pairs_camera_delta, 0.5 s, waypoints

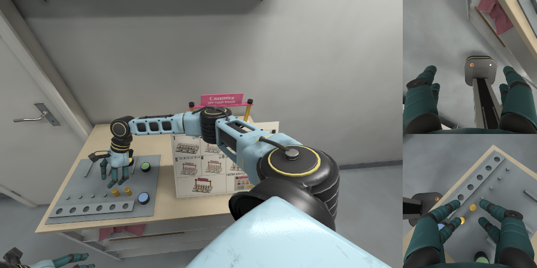R -335 170 601, -36 88 31, -73 -47 49, 32, tips 19 -24 131, 19 24 131, -19 24 131, -19 -24 131. L -350 380 393, 0 71 70, 64 -54 55, 112, tips 19 66 131, 19 -66 131, -19 -66 131, -19 66 131. Base. Head -50 45. Camera 667, 0 -71 -70

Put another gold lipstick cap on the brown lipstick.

R: position x=-12 y=+15 z=+20 rotation rx=+1.2 ry=-1.5 rz=-1.6 grip=-1 thumb thumb_x=+0 thumb_y=-1 thumb_z=+0 index index_x=+0 index_y=+0 index_z=+0 middle middle_x=+0 middle_y=+0 middle_z=+0 ring ring_x=+0 ring_y=+1 ring_z=+1 | L: position x=+0 y=+0 z=+0 | base forward=+0 left=+0 turn_left=+0.0
